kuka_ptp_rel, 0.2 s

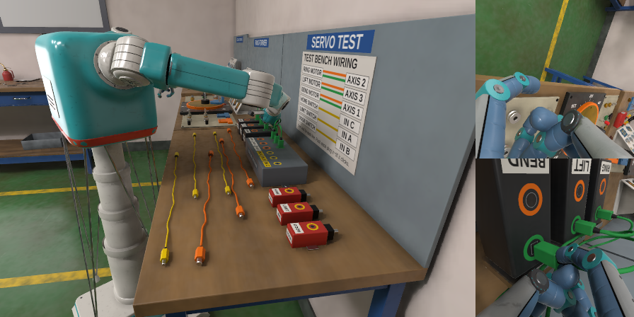R joints 66 46 -73 68 118 -31 -3, 639 -154 929, 42 66 -63, 82 2 57, 0, tips 0 25 79, 11 0 123, 0 12 124, 15 0 93. L joints 88 68 -95 120 72 -107 17, 407 397 1015, 8 68 -73, -64 60 48, 0, tips 0 -26 79, 28 0 123, 0 -28 123, 15 0 92. Torso joints 484. Base. Camera -210 -987 1256, 58 71 -39, 77 -63 0

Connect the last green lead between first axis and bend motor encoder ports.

R: PTP_REL {A1 -0.24, A2 -0.11, A3 0.25, A4 -0.34, A5 0.14, A6 -0.17, A7 -0.48}
